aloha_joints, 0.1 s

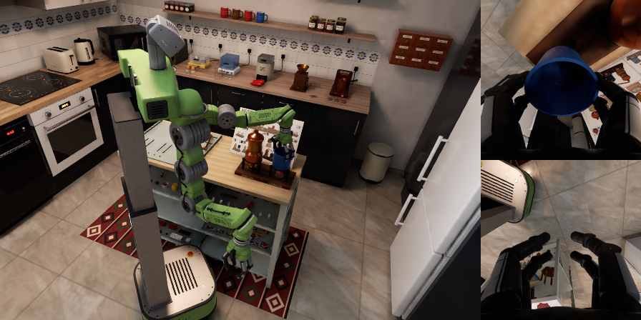R joints 71 -1 -6 125 105 158 102, 151 -499 71, -9 -4 -100, 43 -90 0, 31, tips 18 -24 147, 18 23 146, -18 24 147, -18 -24 146. L joints -18 48 21 29 141 114 74, 671 0 180, 9 0 -100, -6 100 0, 90, tips 19 55 147, 18 -52 147, -18 -52 147, -18 54 147. Torso joints 808. Base. Camera -207 -1132 1109, 39 72 -58, 90 -44 6
[-0.317, 0.846, 0.372, 0.499, 2.458, 1.995, 1.284, 0.72, 0.019, 0.055, 0.147, 0.018, -0.052, 0.147, -0.018, -0.052, 0.147, -0.018, 0.054, 0.147, 1.234, -0.020, -0.112, 2.183, 1.827, 2.755, 1.782, 0.25, 0.018, -0.024, 0.147, 0.018, 0.023, 0.146, -0.018, 0.024, 0.147, -0.018, -0.024, 0.146, 0.808, 0.000, 0.000, 0.000]

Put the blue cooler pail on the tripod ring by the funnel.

[-0.318, 0.849, 0.358, 0.499, 2.467, 1.979, 1.293, 0.60, 0.017, 0.032, 0.147, 0.020, -0.013, 0.141, -0.016, -0.013, 0.142, -0.016, 0.013, 0.141, 1.234, -0.019, -0.113, 2.182, 1.827, 2.754, 1.783, 0.24, 0.018, -0.023, 0.147, 0.018, 0.023, 0.146, -0.018, 0.024, 0.147, -0.018, -0.024, 0.146, 0.808, 0.000, 0.000, 0.000]
